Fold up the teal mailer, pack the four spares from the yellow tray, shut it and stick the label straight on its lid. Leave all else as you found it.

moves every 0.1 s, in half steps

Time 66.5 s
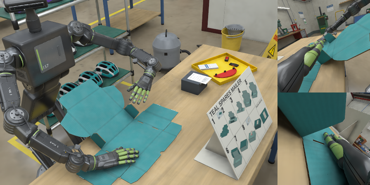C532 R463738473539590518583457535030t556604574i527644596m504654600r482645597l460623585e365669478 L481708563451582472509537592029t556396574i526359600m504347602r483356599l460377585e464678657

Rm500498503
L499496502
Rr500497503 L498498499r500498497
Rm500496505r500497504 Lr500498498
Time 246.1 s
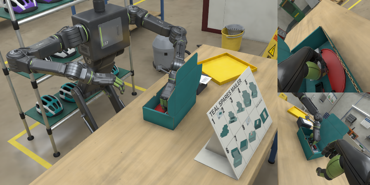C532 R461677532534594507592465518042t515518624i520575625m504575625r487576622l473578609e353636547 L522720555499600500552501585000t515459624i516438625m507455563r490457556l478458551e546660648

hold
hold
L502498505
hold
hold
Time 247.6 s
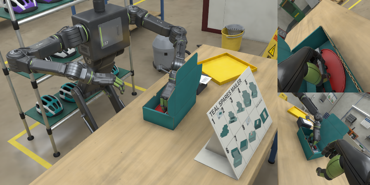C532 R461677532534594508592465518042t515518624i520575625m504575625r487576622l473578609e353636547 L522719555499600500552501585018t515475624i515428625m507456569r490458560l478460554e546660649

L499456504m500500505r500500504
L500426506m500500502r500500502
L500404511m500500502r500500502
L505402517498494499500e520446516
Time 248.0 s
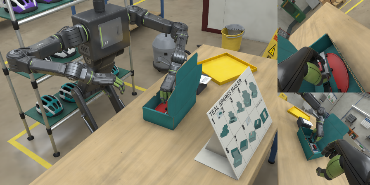C532 R461677532534594508592465518042t515518624i520575625m504575625r487576622l473578609e353636547 L522705556500600499552501585018t515476624i515430625m506456574r490459565l478461559e548653650

L513416528496486501500e526450535
L520436539493476502500
L526452547491468501500
L527460550491466501500
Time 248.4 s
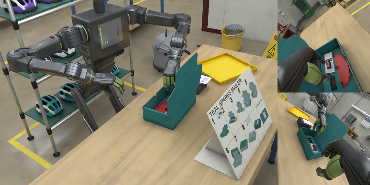C532 R461677532534594508592465518042t515518624i520575625m504575625r487576622l473578609e353636547 L526690563500600494537505593017t515476624i515430625m506457574r490459566l478461559e555644661

L525458549490466503500
L523456549490464503500
L525454549489464500500
L526454552489464500500
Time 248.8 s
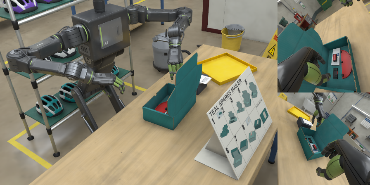C532 R461677532534594508592465518042t515518624i520575625m504575625r487576622l473578609e353636547 L532681573502599486511513599017t515476624i515430625m506457574r490459566l478461559e558640676

L527454550490464503500
L525454549490464503500
L522456550491464501500
L524458551491464501500
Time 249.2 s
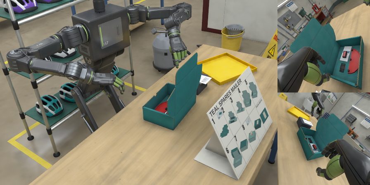C532 R461677532534594508592465518042t515518624i520575625m504575625r487576622l473578609e353636547 L537672582505598480486521597017t515476624i515430625m506457574r490459566l478461559e559638688

L526458552489464500500
L521468542491472501500e495486532
L510486520
hold
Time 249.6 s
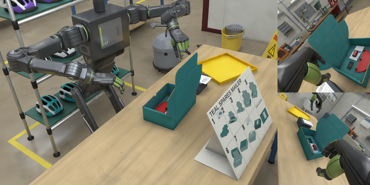C532 R461677533534594507592465518042t515518624i520575625m504575625r487576622l473578609e353636547 L542665592509596475465527590017t515476624i515430625m506457574r490459566l478461559e558636696

hold
hold
hold
hold
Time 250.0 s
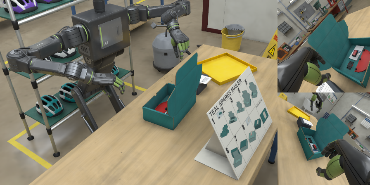C532 R461677532534594508592465518042t515518624i520575625m504575625r487576622l473578609e353636547 L542665591509596475465526590017t515476624i515430625m506457574r490459566l478461559e558636696

L497498503
hold
hold
hold
B498497504
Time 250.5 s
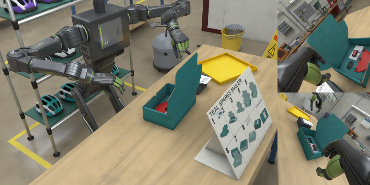C532 R461677532534594507592465518042t515518624i520575625m504575625r487576622l473578609e353636547 L542665591509596475465526590017t515476624i515430625m506457574r490459566l478461559e558636696

B494488516
B488476533
B483465548
B480457558
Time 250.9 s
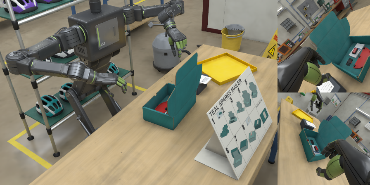C532 R463677533533594510590465526042t515518624i520575625m504575625r487576622l473578609e352636537 L538665599511596476457526586017t515476624i515430625m506457574r490459566l478461559e544635704

B478452564
B478452565
B479455560
B482463550
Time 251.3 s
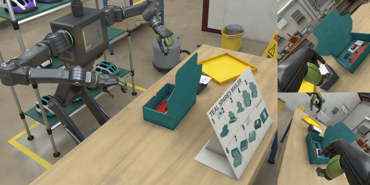C532 R464677531531593517583465543042t515518624i520575625m504575625r487576622l473578609e356636515 L524665611516596479441527576017t515476624i515430625m506457574r490459566l478461559e512636716

B487474536
B494486520
hold
hold
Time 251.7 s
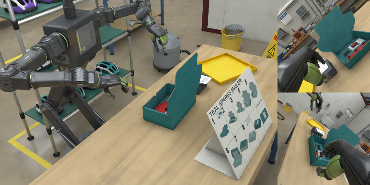C532 R465677531530594519580465549042t515518624i520575625m504575625r487576622l473578609e359636507 L520665615517596480436527572017t515476624i515430625m506457574r490459566l478461559e499636720

hold
hold
hold
hold
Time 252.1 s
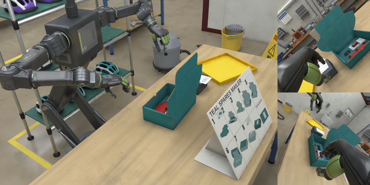C532 R466677532530594519580465548042t515518624i520575625m504575625r487576622l473578609e358636508 L521665615517596480436526572017t515476624i515430625m506457574r490459566l478461559e499636719

hold
hold
hold
hold
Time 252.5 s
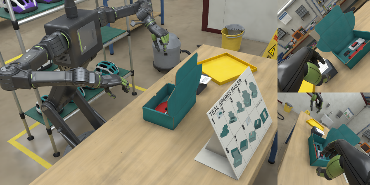C532 R465677532530594519580465548042t515518624i520575625m504575625r487576622l473578609e358636508 L521665615517596480436526572017t515476624i515430625m506457574r490459566l478461559e499636719

R499496504
R502494505501500496500
R512488513503500492500
R524482521504502489500
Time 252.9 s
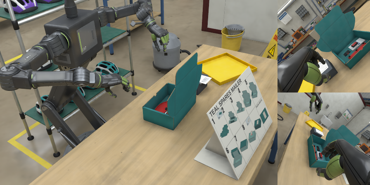C532 R467676533532593520579462548042t515518624i520575625m504575625r487576622l473578609e359636508 L520665615517596480436526572017t515476624i515430625m506457574r490459566l478461559e499636719

R533476527508504484500
R539472533510504478500
R546466538511506474500
R550460539514510473500
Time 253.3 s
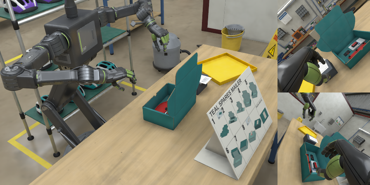C532 R476670540547585525574447542042t515518624i520575625m504575625r487576622l473578609e363636506 L520665615517596480436526572017t515476624i515430625m506457574r490459566l478461559e499636719

R550458539518514473500
R550456539521518471500
R550458533522522474500
R546462527523526476500
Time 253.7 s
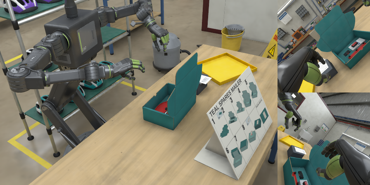C532 R489661547566569529565428523042t515518624i520575625m504575625r487576622l473578609e370638505 L520665615517596480436526572017t515476624i515430625m506457574r490459566l478461559e499636719

R542470519524530481500
R535480510524532485500e537528498
R527490503524536492500e532536499
R518506496524538498500e533542503
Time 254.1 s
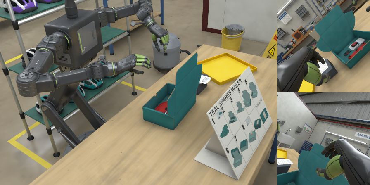C532 R497656549578557524560420497042t515518624i520575625m504575625r487576622l473578609e377644505 L521665615517596480436526572017t515476624i515430625m506457574r490459566l478461559e499636719

R512518491522538504500e532540505
R504532489521538512500e530534504
R495542490519536517500e526536505
R486546493516534521500e525540509
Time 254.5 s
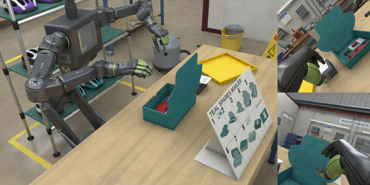C532 R498663546579560510559428464042t515518624i520575625m504575625r487576622l473578609e384652506 L521665615517596480436526572017t515476624i515430625m506457574r490459566l478461559e499636719

R479550495514530522500e520538509
R474550495511526523500e516534510
R472546496508522524500e514528509
R473540499507518522500e512524508
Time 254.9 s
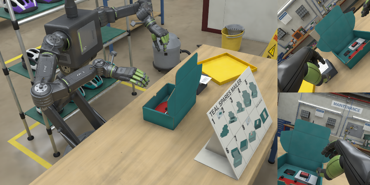C532 R493675545568573501561443445042t515518624i520575625m504575625r487576622l473578609e387660508 L520665615517596480436526572017t515476624i515430625m506457574r490459566l478461559e499635719

R476536502506514519500e510522508
R480526503504510514500e508518507
R484516503503508510500e505512504
R491508501e503506503
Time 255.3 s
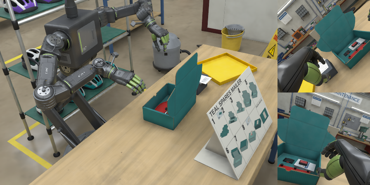C532 R488682545560580498562452438042t515518624i520575625m504575625r487576622l473578609e388664509 L521665615517596480436526572017t515476624i515430625m506457574r490459566l478461559e499636719

R496500501499500502500
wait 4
R499498502
hold
hold
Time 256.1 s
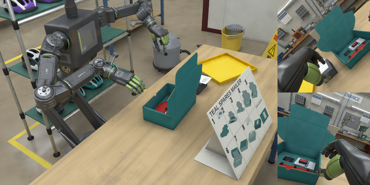C532 R488682545559581498563453438042t515518624i520575625m504575625r487576622l473578609e388664509 L521665615517596480436526572017t515476624i515430625m506457574r490459566l478461559e499635719

hold
Rt500498501i500503501m500498499
Rt500490502i499512502m500484490r500490496l500496500
Rt500479501i497522501m501474474r501473482l503480494
Rt500474499i495525498m502472459r502466462l506462475
Rt501479497i496518496m502484461r503475451l506466458
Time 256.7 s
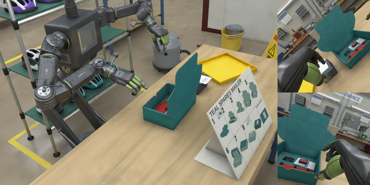C532 R488682545559581498563453438059t515499626i518597627m505549600r488550604l476557602e388664509 L521665615517596480436526572017t515476624i515430625m506457574r490459566l478461559e499635719

Rt500488497m501494478r502490466l502481460
Rt500496499m501498492l500498477
Rm500500496r500500498l500501490
Rr500500496
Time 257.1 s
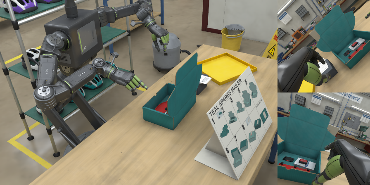C532 R488682545559581498563453438069t515488623i516601625m506543577r490540570l478539563e388664509 L521665615517596480436526572017t515476624i515430625m506457574r490459566l478461559e499635719

R504506506t500506501i499494500l501500497 L499492491499498497500t500508500i500493500
R520536522t500511501i499489500 L505476457494494494500t500512500i500488500
R535568538500502500500t500515501 L512462424491490490500
R542580544t500513500 L519456409489486488500
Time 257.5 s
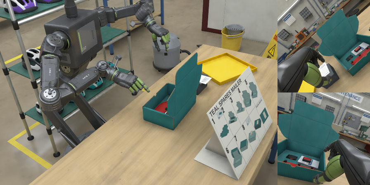C532 R491688548559581498563453438057t515496624i515592627m506544575r490540566l479539560e393671512 L522662609521595478435531569030t515484624i515422625m506457574r490459566l478461559e503635710

R537576541t500512500i500493499e544552537 L523452411488486485500
R528562529i500495500e530534528 L521452412488486485500t500501500
R522548516t500512500i501488500m500500498r500501499l500500499 L516452412488486485500
R521542505t500504500i500495500m500500499r500501500l500501500 L517450410488488485500e504482404
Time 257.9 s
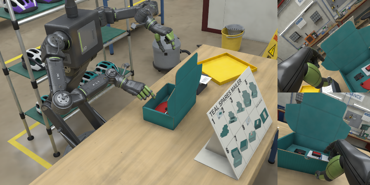C532 R500705556559581497562453437038t515511624i515583625m506544574r490540566l479539559e400679519 L528651586534590473431544558036t515488624i515418625m506457575r490459566l478461559e508631688

R519538500t500504500i500496500l500500501 L522450408488488485500e497480406
R511522500t501511499i501488499r500500499l500500499 L524452409488486485500e490484401
Rt502524495i503475495m500500497r500500497l500500497 L525460411488486485500e485488405
Rt502527494i503474494m500500497l501500497 L536478415491492490500e481494415
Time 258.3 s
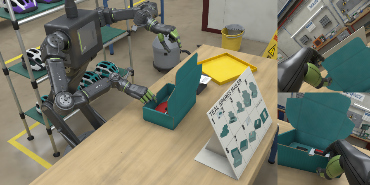C532 R503710555559581497562452438018t516524623i516569624m506544573r490541565l479539558e402682521 L534640565546583469431555547036t515488624i515418625m506456575r490459566l478461559e506627667

Rt499491501i499511501m500500502r500499502l500500501 L551500423496496494500e481508428
Rt499480504m500500503r499500503l500500502 L551520440e483516441
Rt499476504m500500502 L544534454e486522457
Rt499490500m500500502r499500502l500500501 L538546471e490526473
